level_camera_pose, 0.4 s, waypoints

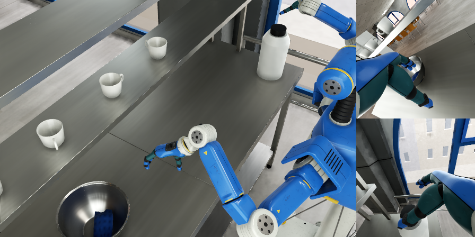R 536 868 1646, -49 65 58, 77 0 64, 96, tips 15 -13 123, 21 106 124, 4 106 125. L -50 1040 829, -13 99 1, 99 13 -5, 96, tips 15 9 124, 21 -103 125, 4 -103 126. Camera 1286, 0 70 72, 100 0 0
R634717662451565558577500564096t500500500i500500500m500500500 L487760457487599501599513495096t500500500i500500500m500500500

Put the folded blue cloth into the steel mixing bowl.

done
